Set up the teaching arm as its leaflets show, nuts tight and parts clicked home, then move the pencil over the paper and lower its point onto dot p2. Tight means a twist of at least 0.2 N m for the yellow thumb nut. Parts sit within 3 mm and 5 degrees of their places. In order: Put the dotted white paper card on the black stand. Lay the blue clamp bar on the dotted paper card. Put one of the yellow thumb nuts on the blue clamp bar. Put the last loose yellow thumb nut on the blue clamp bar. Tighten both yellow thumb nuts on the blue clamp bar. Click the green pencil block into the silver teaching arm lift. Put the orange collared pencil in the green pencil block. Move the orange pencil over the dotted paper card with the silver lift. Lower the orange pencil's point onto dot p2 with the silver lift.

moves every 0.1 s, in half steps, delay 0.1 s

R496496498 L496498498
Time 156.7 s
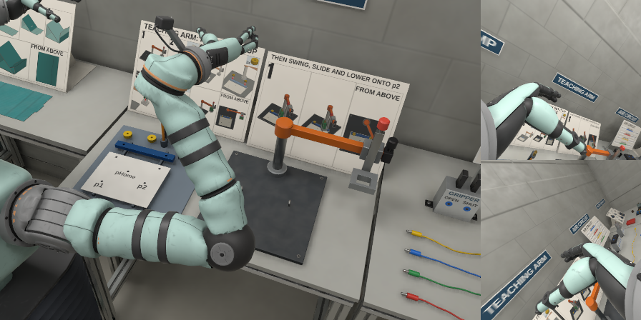C544 R502599438500510599600497501080t513490603i518589604m503589605e507650353 L417606470598518487486507401080t513510603i518411604m503411605e327643492

B499498500
B495491501
L500496496 B490483502
B484475503
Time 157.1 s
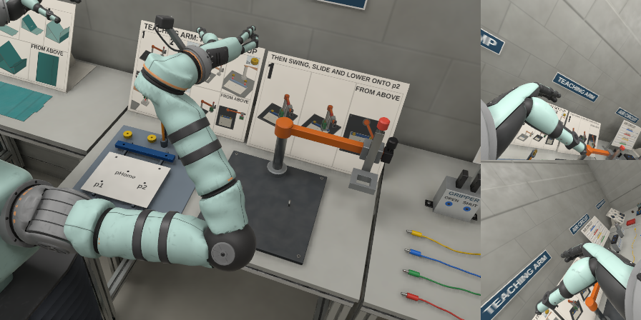C544 R503599437500511599600496501080t513490603i518589604m503589605e508650352 L417607469598517487486506401080t513510603i518411604m503411605e328643490

B480467504
B476460504
B473454505
B470449505
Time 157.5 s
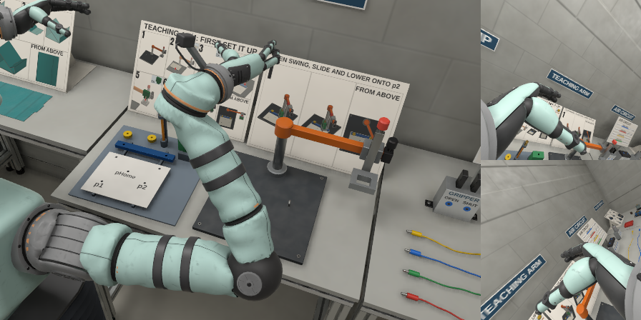C544 R513599423498510599600497502080t513490603i518589604m503589605e518650340 L427606453598518489487506401080t513510603i518411604m503411605e336643477

B468446506
B466444506
B466443506
B466443506
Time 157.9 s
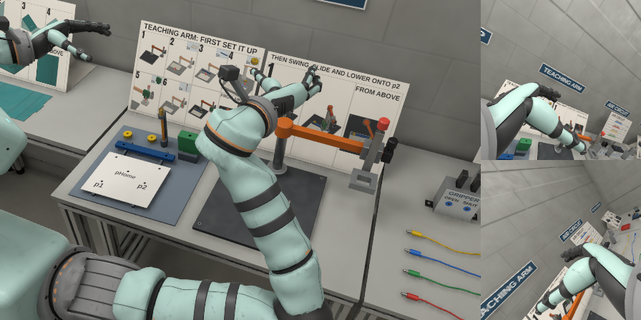C544 R530599403497510599600497504080t513490603i518589604m503589605e535650320 L443607431598518490489506401080t513510603i518411604m503411605e350643454

B467445506
L496498500 B469448506
B472452505
B475457504
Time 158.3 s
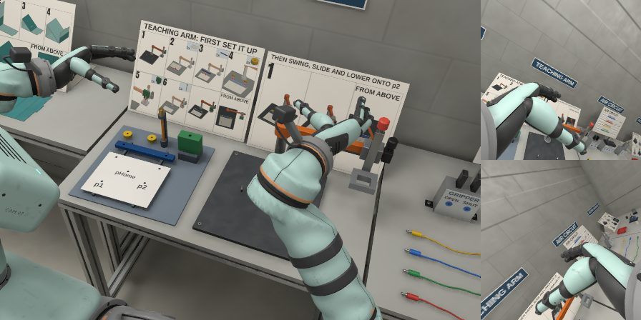C544 R546599383495510599600497506080t513490603i518589604m503589605e552650301 L459606410598518492491507401080t513510603i518411604m503411605e366644431

B479464504
B483472503
B487480502
B492488501
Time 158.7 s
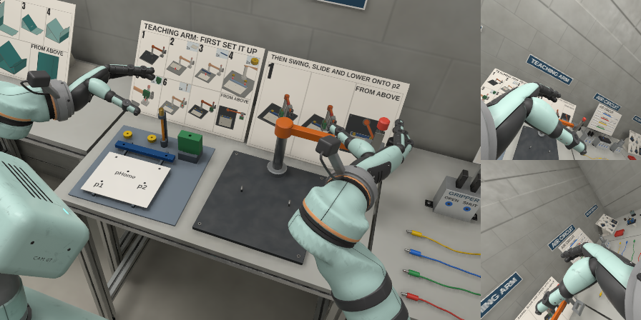C544 R557599371494510599600497507080t513490603i518589604m503589605e565649287 L469606397598518493492507401080t513510603i518411604m503411605e376644415

hold
hold
hold
hold
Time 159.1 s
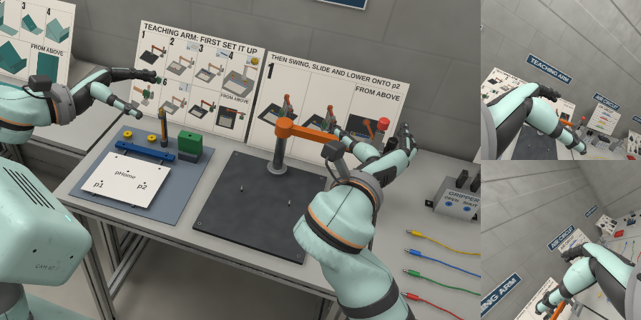C544 R557599370494510599600497507080t513490603i518589604m503589605e567649285 L469607396598518493492506400080t513510603i518411604m503411605e378644412

hold
hold
hold
hold
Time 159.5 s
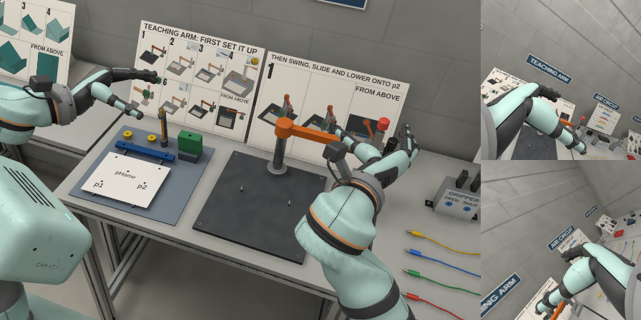C544 R558599369494510599600497507080t513490603i518589604m503589605e567650285 L470606395598518493492507401080t513510603i518411604m503411605e379643412

hold
R498506500e500504496 L498506500e490498501
R500524502e499516492 L500524502e476498503
R500538502498500500500e502532498 L498538502498500500500e481514508
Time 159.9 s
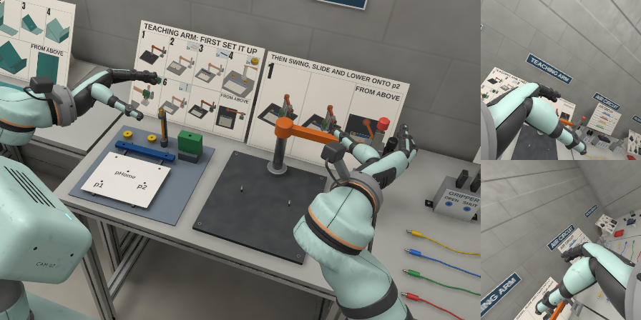C544 R557601370494510599600497507080t513490603i518589604m503589605e567651284 L470608396598518493492506401080t513510603i518411604m503411605e377643412

R498538502e503540506 L498540502e520552518
R496530498e503536506 L498530498e561580526
R495514492502500500500e500522502 L495514492502500500500e570572519
R493498491e500506498 L495498490e547538507
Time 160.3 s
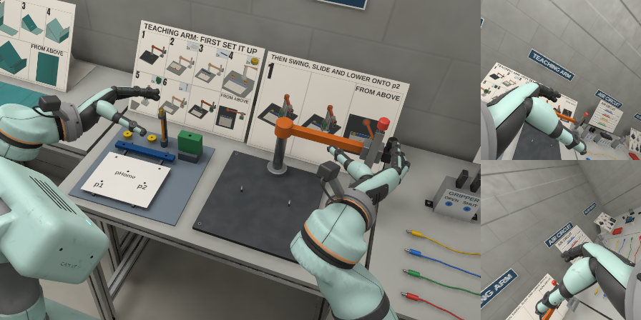C544 R558610370494511599600497507080t513490603i518589604m503589605e567659285 L470617396598518493492505400080t513510603i518411604m503411605e381653416

R493490491
R493494493
hold
hold
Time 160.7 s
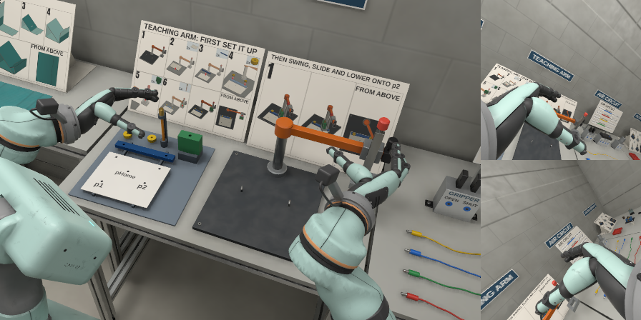C544 R557609369494510599600497507080t513490603i518589604m503589605e567659284 L470616395598518493492506401080t513510603i518411604m503411605e387657417

R489512511500486496500t500502500i500499500m500499500 L490520517503500510500
R478522516501472492500t500509503i500494502m500497501 L481540532506500521500
R472524519501466490500t500504501i500496501m500496500 L474552543509502529500
R472524519501466488500t500512502i500492502 L471560549510502533500e458542500
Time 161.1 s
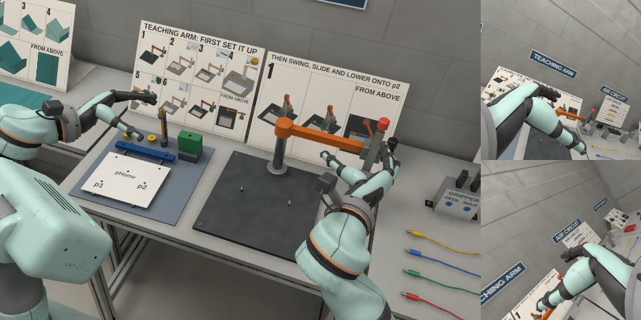C544 R554613372480511598598493520080t513494604i518586605m503588606e568665286 L468623400596529494491509401080t513510603i518411604m503411605e383660417

R470524519501466488500t500501500i500499500m500499500 L472562553510500533500e462542498
R472526521501464490500t500502500i500501499m500496500 L472562553510500533500e463538496
R472526521501464490500t500499499i500504498m500495500 L471564551508500535500e465536496
R472524519503466490500t500502499i500503498 L473566551508500535500
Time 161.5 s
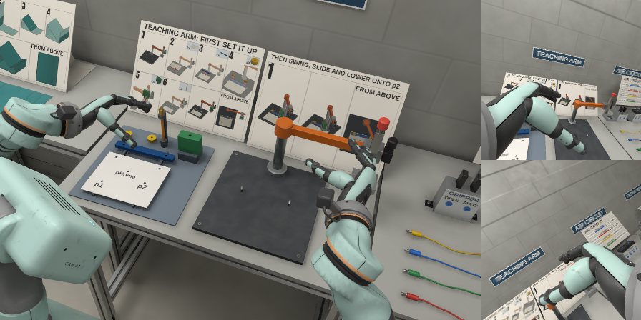C544 R548619377456513589588485545071t513498605i518579607m503584606e569676290 L461638412585552496487513402080t513510603i518411604m503411605e374668417

R472524519501466490500m500495500 L471566551508498535500
R472526521501464490500t500504500i500500498m500495500 L471568551506498536500
R472526521501464490500i500507498m500495500 L472570553504498534500
R472524521501466490500t500508501i500503500m500499500 L472574553504498534500e483530492
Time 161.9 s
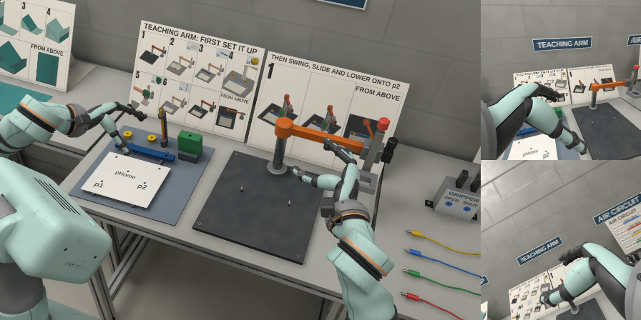C544 R541625381435516575571478567064t513501604i517579607m503578605e568685295 L455655425568573500484514402080t513510603i518411604m503411605e367674415

R470524523501466490500t501520499i500493501m500495499 L469574552504496536500e487528493
R470524523501466490500t500503500i500495500m500495500 L469574552502494534500e487522493
R470526521501466488500t500500499i500494499 L469576552500492534500e491520495
R470526521501466488500t499496500m500495501 L469576552497492532500e498520496
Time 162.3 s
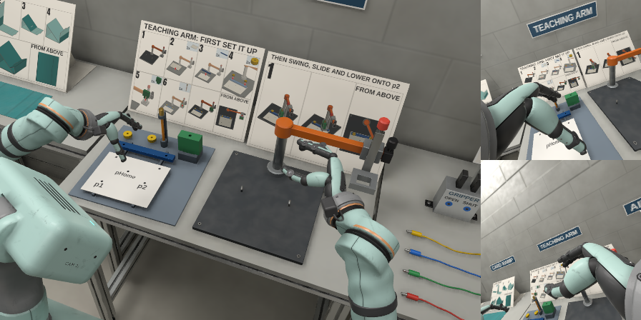C544 R534632386420522555550473582048t513512605i517575608m504573605e566691302 L448673437547588503483512402080t513510603i518411604m503411605e363680413

R470526523502468486500m500496500 L471578549497492532500e502520496
R468526523502468484500t500503500i500496499m500495500 L471578549497490532500e506520497
R466526522502468484500t500502500i500499500m500499500 L471578547495490531500
R466526524502470484500t501511499i500495500m500496499 L471578547495490531500
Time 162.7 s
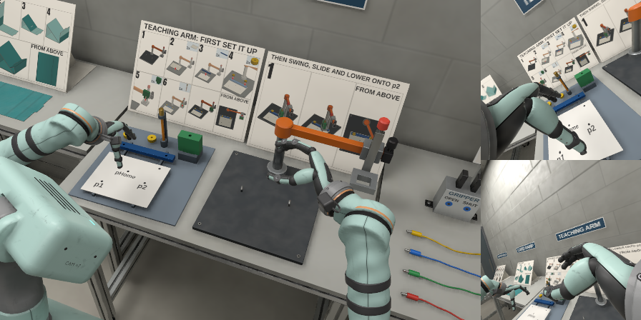C544 R527639391411531534524467592047t513511605i517574606m504568605e564694312 L441691449523597502488505401080t513510603i518411604m503411605e363684412

R466526524504472479500t500501500i500500499m500498500 L471578547497490530500
R464528522506472477500t500503500i500494500m500496500 L474576541499492526500
R462528522506472477500 L484566524500496516500
R462528522508474477500t500501500i500495500m500497500 L493550509501498506500
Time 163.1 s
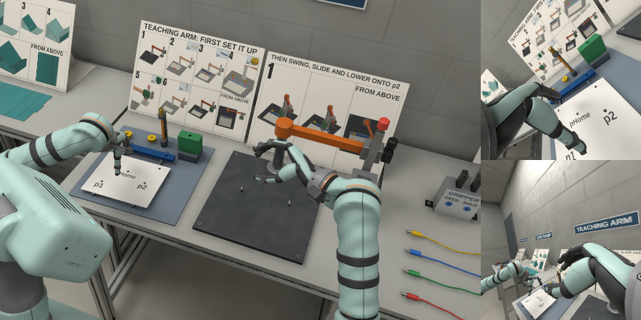C544 R520646396412544515497463593040t513515604i517570605m504565605e562694322 L435709458502600500493500400080t513510603i518411604m503411605e365688412

R464526520507478475500t500501500i500495500 L496526500
R462526518509478473500t500502500i500495500m500498500
R462528518511480473500t500503500i500498500
R464528520511482473500t500511498i500494499m500496499
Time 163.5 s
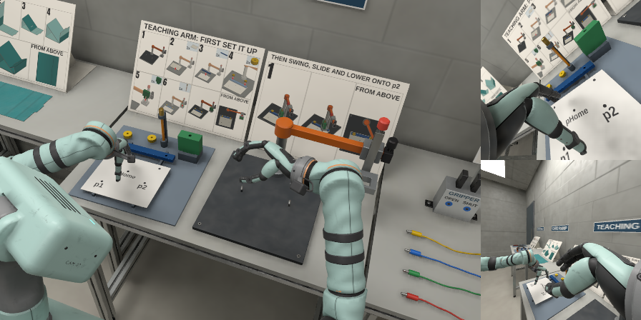C544 R512653401420560503472460587034t513516605i517564606m504562605e559693331 L435715459500600500494500400080t513510603i518411604m503411605e365691411

R464526520511484471500t500501500i500498500m500499500e478494541 L500496498500500500500
R464526518513484470500
R463528516515486470500
R463528514515488470500
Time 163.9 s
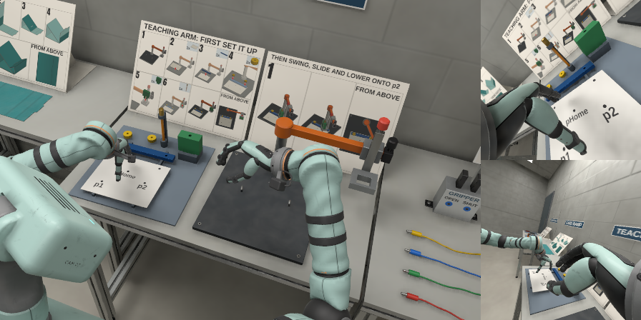C544 R505661405435576499453461579029t513519604i517561605m504561605e555691340 L435715459500600500494500400080t513510603i518411604m503411605e365691411

R465524514515488470500
R465524514517490470500
R465526514517490470500
R465526514517490470500
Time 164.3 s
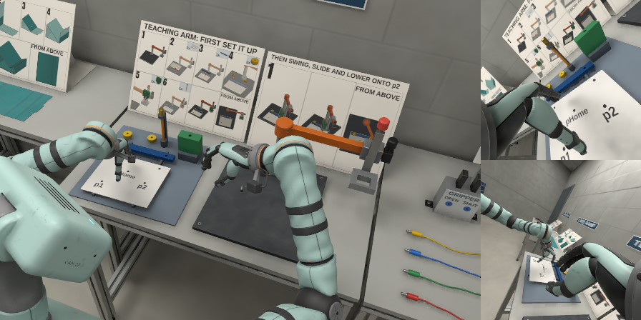C544 R498668409455589505437464569030t513518604i517562606m504561605e551690345 L435715459500600500494500400080t513510603i518411604m503411605e365691411

R465526514517490470500
R465528512517490470500e473506529
R465526512517488470500
R465526512517488470500
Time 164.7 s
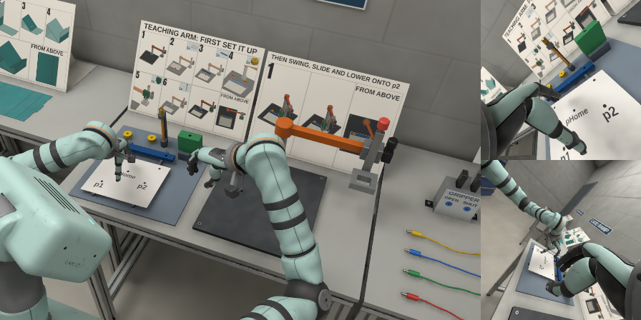C544 R491675413476596513424473559030t513518604i517562606m504561605e547691351 L435715459500600500494500400080t513510603i518411604m503411605e365691411

R465528512517490470500
R465528512517490470500
R465528512517490470500
R465530514517488470500
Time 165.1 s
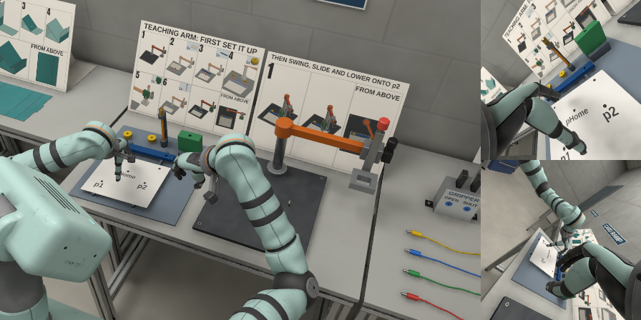C544 R484682417497597524415485550030t513518604i517562606m504561605e542691356 L435714459500600500494500400080t513510603i518411604m503411605e365691411

R465532514517488470500e464516520
R467536512515490472500e465522516
R479542506510494481500e476530503
R490542501505498491500e485536494
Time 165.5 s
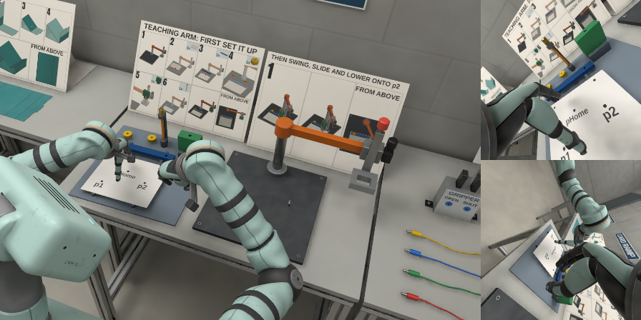C544 R477690421515592536409499542030t513518604i517562606m504561605e535694360 L435715459500600500494500400080t513510603i518411604m503411605e365691411

R498526496
hold
hold
R500496498
hold
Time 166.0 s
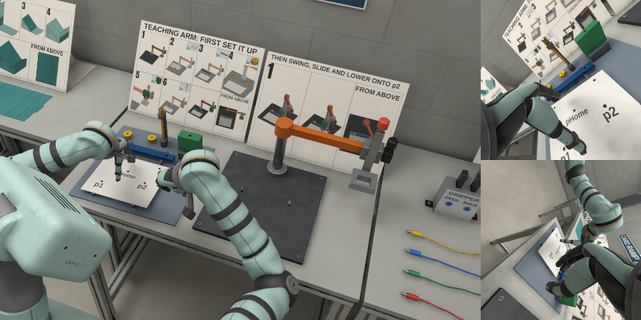C544 R477695421517591537409500541030t513518604i517562606m504561605e533699359 L435714459500600500494500400080t513510603i518411604m503411605e365691411

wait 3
L500494496
R502494496 L501492494
L502494496
hold
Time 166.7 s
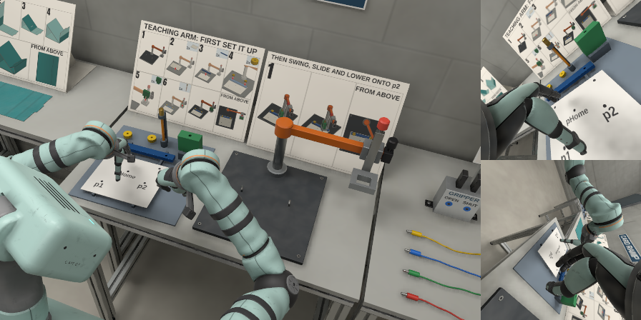C544 R477695421517591537409500541030t513518604i517562606m504561605e533698359 L435714459500600500494500400080t513510603i518411604m503411605e365691411

hold
L506518497
L510538499
L508544499502500502500
L504542498
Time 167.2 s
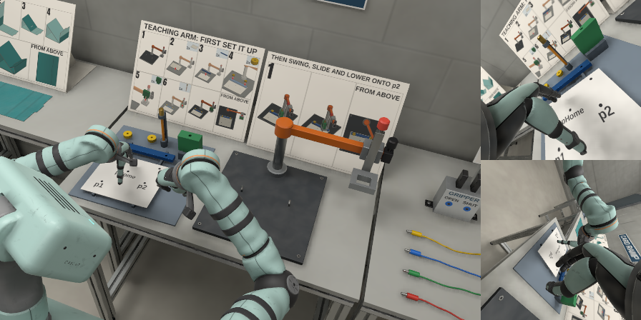C544 R477695421517591537409500541030t513518604i517562606m504561605e533698359 L436719459500600500494500400080t513510603i518411604m503411605e366693410

L502530498
L500518498
hold
R500498498 L499504494
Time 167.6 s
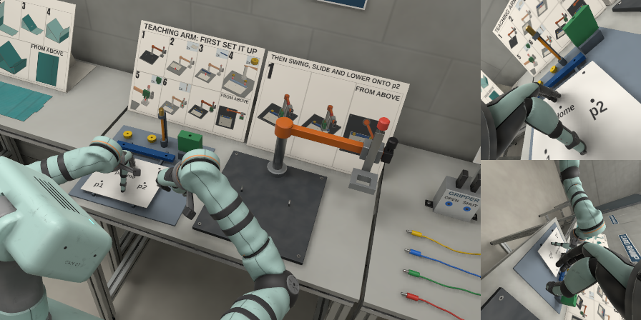C544 R477695420517591537409500541030t513518604i517562606m504561605e533698359 L437726459500600501494501400080t513510603i518411604m503411605e366697409

L494504481
L486504461
L483502452m500504501
L482502448m500505502
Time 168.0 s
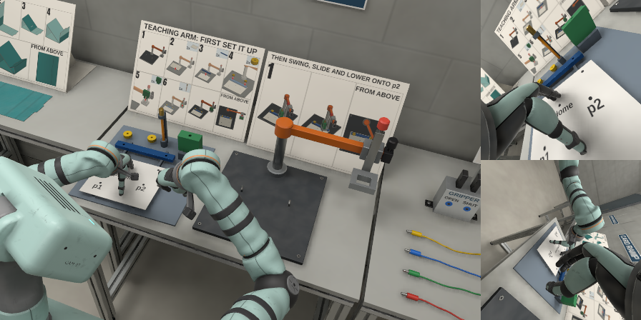C544 R477695421517592537409500541030t513518604i517562606m504561605e533698359 L435726455500600502494502400080t513510603i518411604m504407604e364698408

L483502450m500505502
L483502452m500506502
L483502454m500507502
L485502457t500501500
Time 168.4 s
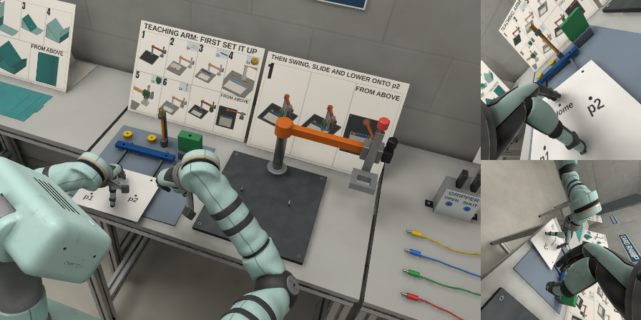C544 R477695420517591537409500541030t513518604i517562606m504561605e533698359 L432726445500600502494502400080t513510603i518411604m504407605e358699406

L491504473m499508501
L495500488i500501500m499506501
L493484493502500498500t500494502i500504502
L487466493510502497500t500487503i500508502m500507501
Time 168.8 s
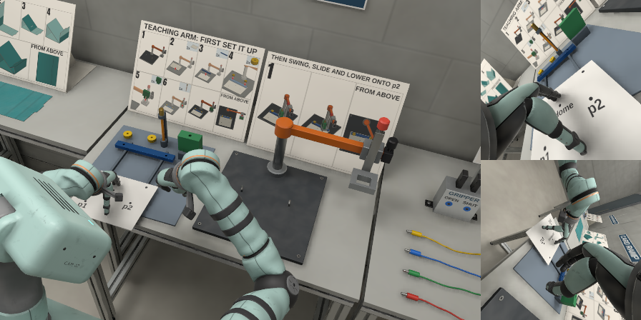C544 R477695420517591537409500541030t513518604i517562606m504561605e533698359 L430726439500600502494502400080t513511603i518411604m504409605e355699405

L477462494521506494500t500474504i499517503m500510500
L469470495529508491500t500498500i500501500m500500499
L470476499531508491500t500505499i500494498
L475478509533506490500t500503499i500493499m500499500
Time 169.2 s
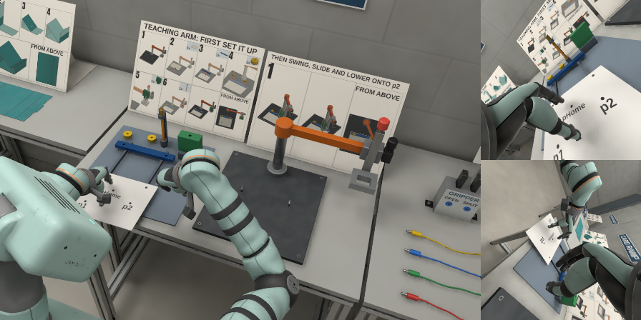C544 R477695421517591537409500541030t513518604i517562606m504561605e533698359 L425719439505598516490517402058t513493607i517427608m503419606e348697402

L478484520535506490500t500505499i500492498
L478486524535508490500t500500499i500500498m500505500
L476488523533508490500t500501499i501504499m500504500
L472488517533508490500t500499499i500507499m500504500
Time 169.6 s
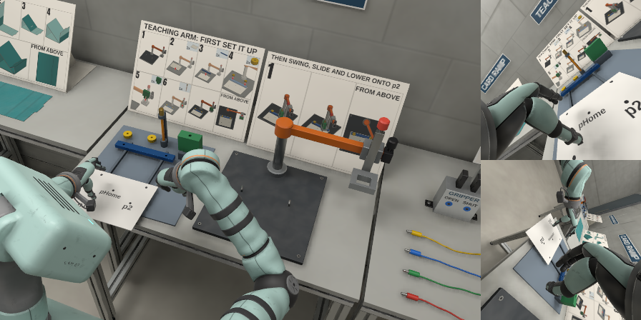C544 R477695421517592537409500541030t513518604i517562606m504561605e533698359 L420716444514590541487542410070t513501605i517418606m503418606e337697395

L467488512535508490500t500497499i500501499m500505500
L464488506535508490500t500496500i500503500
L462488498535508490500t500495500i500504500m500505500
L461488492535508490500t500494500m500505500
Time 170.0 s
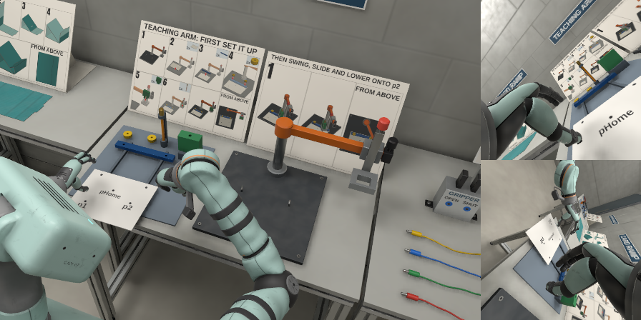C544 R477695421517591537409500541030t513518604i517562606m504561605e533698359 L413713448523576561486565425062t513498604i517424605m503423605e327694386

L464492482535508490500i500504500m500505500
L469498469533508488500t500496500i500504500m500505500e473508451
L479508454533508488500t500495500i500504500m500505500e481522452
L487516439535508490500i500504500m500505500e489538449
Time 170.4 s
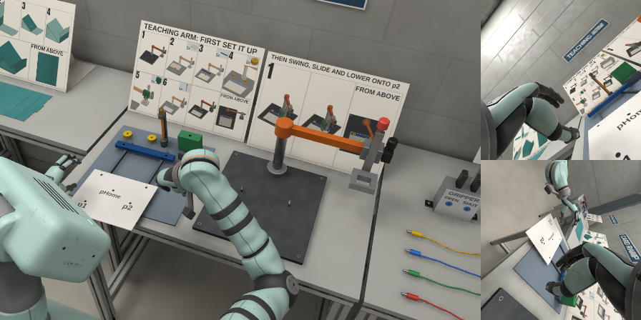C544 R477695421517592537409500541030t513518604i517562606m504561605e533698359 L406711445533556576487582445051t513493604i517429606m503429605e318693375

L498524422535508490500t500496500i500504500m500505500e496550446
L508528407535508488500t500496500i500505500m500505500e502556447
L511522400535508488500t500496500i500505500m500505500e507554451
L516520406533508488500t500496500i500506500m500505500e513552456
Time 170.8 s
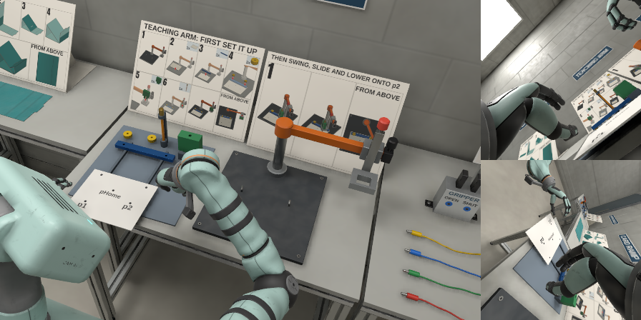C544 R477695421517591537409500541030t513518604i517562606m504561605e533698359 L405715428541532585491595469041t513488604i517434606m503434606e317702363

L529538429533508488500t500496500e531566473
L541556453531508491500t500496500e551576489
L544556475523506493500t500493499i500505499m500503499e554568500
L539542490515506494500t501487498i500509498m500505499
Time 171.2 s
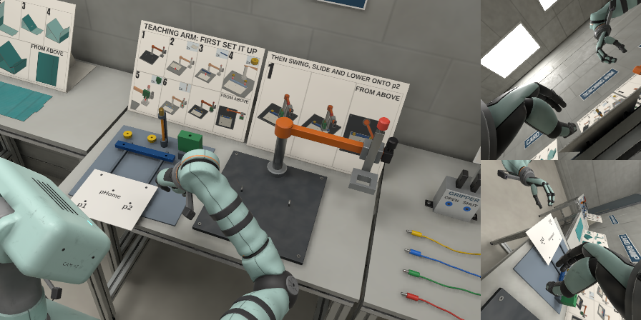C544 R477695420517591537409500541030t513518604i517562606m504561605e533698359 L411723413548507588497600493031t513484604i517440606m503439605e323716356

L524520495t500499500i500501500m500501500
L508504497i500496501m500499501
Lt499506501i500494501
Lm500498500
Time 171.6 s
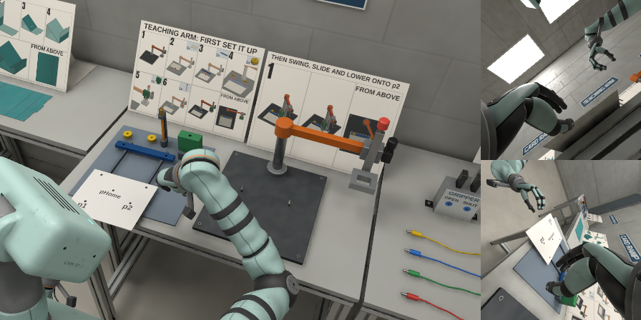C544 R477695421517591537409500541030t513518604i517562606m504561605e533698359 L416729411550500587500600500023t513478604i517443605m503441605e329722356

hold
hold
hold
L504494518
L508492537
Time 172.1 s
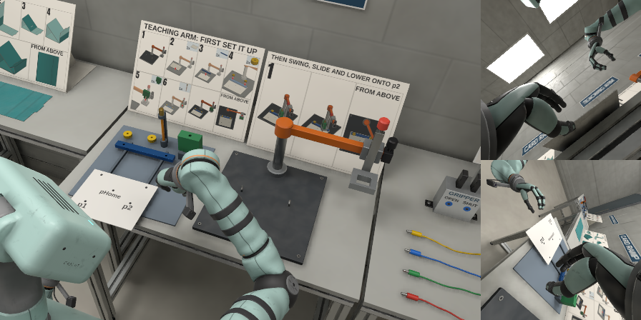C544 R477695421517592537409500541030t513518604i517562606m504561605e533698359 L416729411550500587500600500029t513481604i517440605m503440605e329722356

L511494545
L513494543
L516494533
L514496523
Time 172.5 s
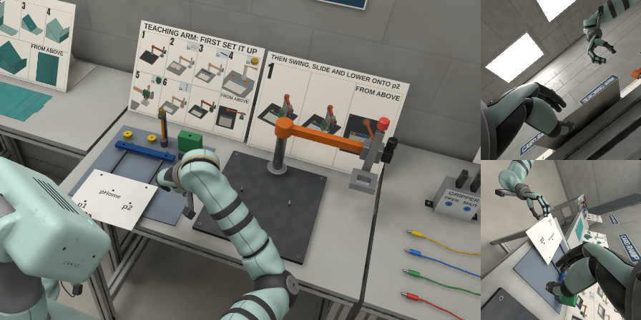C544 R477695421517592537409500541030t513518604i517562606m504561605e533698359 L418728421550500587500600500029t513481604i517440605m503440605e332723362

L507496511
hold
hold
hold
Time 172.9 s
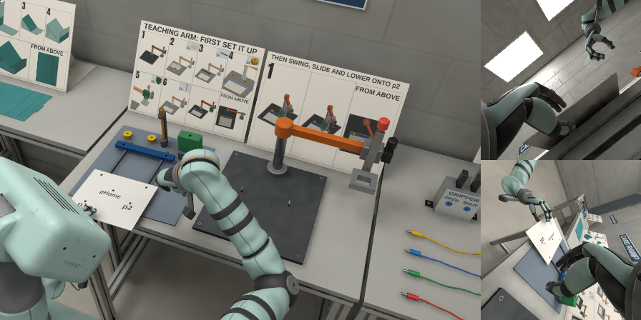C544 R477695421517591537409500541030t513518604i517562606m504561605e533698359 L420728424550500587500600500029t513481604i517440605m503440605e333724364

Lt500494500i500505500m500505500
hold
Li500505500m500505500
Lt500496500i500506500m500505500
Lt500496500i500506500m500505500
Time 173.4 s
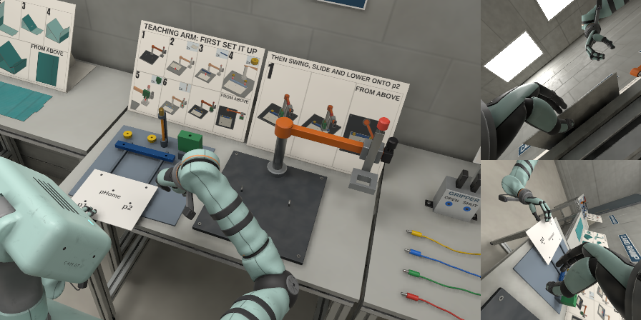C544 R477695421517591537409500541030t513518604i517562606m504561605e533698359 L420728424550500587500600500019t513476604i517444605m503444605e333724364

Lt500496500i500506500m500505500
Lt500496500i500506500m500505500
Lt500496500i500506500m500505500
Lt500496500i500506500m500505500
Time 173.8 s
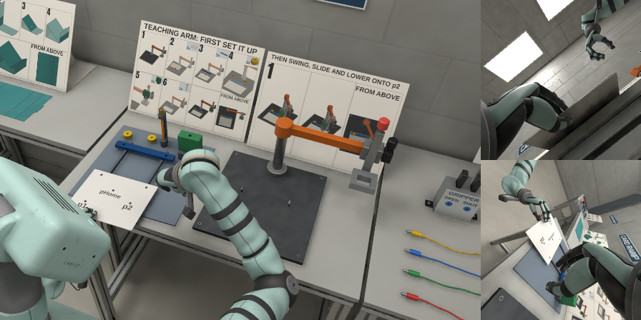C544 R477695421517591537409500541030t513518604i517562606m504561605e533698359 L420728424550500587500600500009t513472604i517451606m503450605e333724364

Lt500495500i500506500m500505500
Lt500495500m500506500
Lt500495500
L502486498t501487495i499510496m500504497
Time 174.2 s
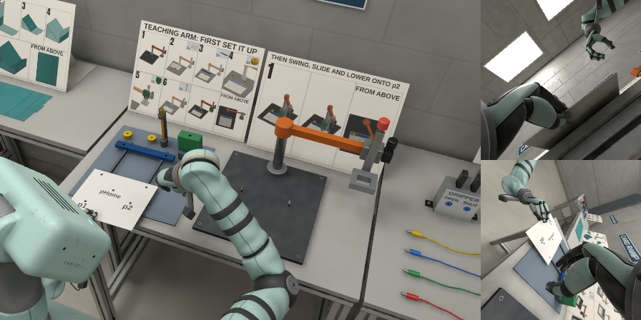C544 R477695421517591537409500541030t513518604i517562606m504561605e533698359 L420728424550500587500600500000t513468605i518457606m503456606e333724364

L500464498502502500500t503474487i498517492m501506495
L500448498504504498500t505465478i498523487m501510493
L500442498504504498500t505466479i498521488
L500444498504502498500t505466480i497523487m500512494
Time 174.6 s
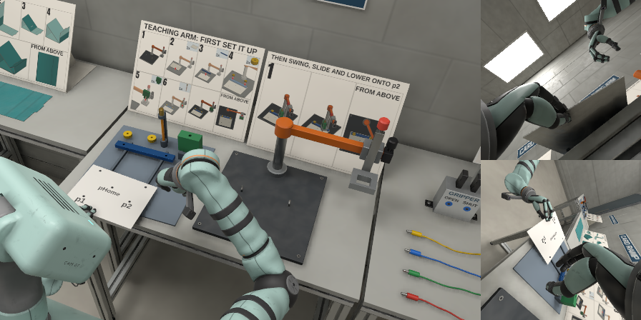C544 R477695421517591537409500541030t513518604i517562606m504561605e533698359 L420722424551499586500600501000t513466604i518459605m504457605e331721365

L502448498504502498500t505468481i497524486e492480517
L502462498i497525486m500513493
L500482498502502500500
hold
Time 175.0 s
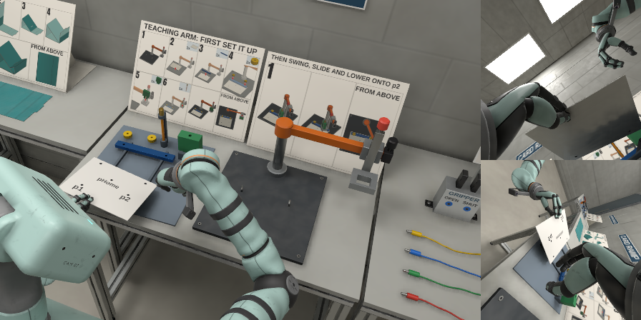C544 R477695421517591537409500541030t513518604i517562606m504561605e533698359 L420712424552497585501600503000t513465604i518458605m506456605e329717367

hold
hold
hold
R530494501502504500500 L529492491
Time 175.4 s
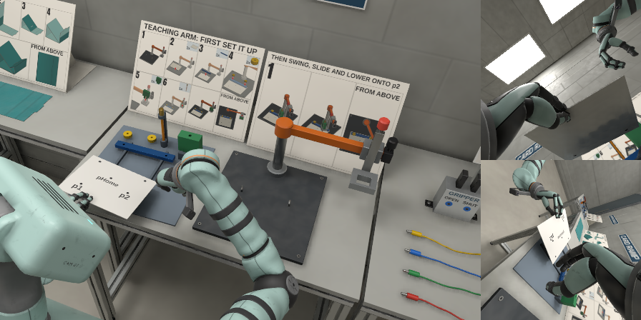C544 R477695421517592537409500541030t513518604i517562606m504561605e533698359 L420711424553497585501600503000t512466604i518458605m504456605e329717367

R561492506502508500500 L559488486
R583492509502512500500 L580486481
R598492512502516498500e533502472 L592484478
R602492511502516498500e529502473 L596484478
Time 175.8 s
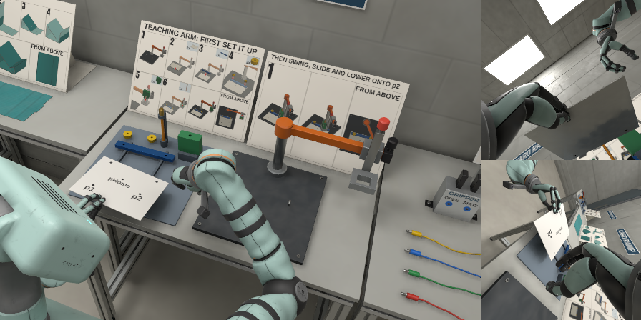C544 R488694422519591537411500546030t513518604i517562606m504561605e539698355 L431710422553496585502600503000t512466604i518458605m504456605e337723370

R600492513502516498500e529500473 L596484478t506467480
R600494513502514498500e526498475 L596484478
R600498515502512498500 L598486479
R599504520502512498500 L599488483
